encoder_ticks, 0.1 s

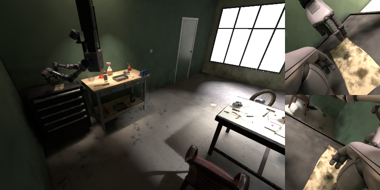R joints 61 -10 42 33 -110 -94, 618 -82 305, 0 -1 -100, -38 92 -1, 60, tips 15 9 124, 24 84 125, 5 84 125, -11 40 66, -27 37 59. L joints 46 -9 71 25 -97 -54, 636 98 305, 0 1 -100, -38 92 1, 60, tips 15 -9 124, 24 -84 126, 5 -84 125, -11 -40 66, -27 -38 59. Torso joints 563. Base. Camera -586 1863 1037, -5 -88 -47, -100 5 0
2742,1939,2525,2423,801,976,60,15,9,124,24,84,125,5,84,125,-11,40,66,-27,37,59,2567,1941,2856,2333,939,1431,60,15,-9,124,24,-84,126,5,-84,125,-11,-40,66,-27,-38,59,563,0,0,2048

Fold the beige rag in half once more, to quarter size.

2702,1920,2591,2413,782,999,61,15,9,124,24,83,125,5,84,125,-12,40,66,-27,38,58,2578,1912,2819,2307,968,1431,61,15,-9,124,24,-85,126,5,-84,125,-12,-40,66,-27,-38,59,562,0,0,2048
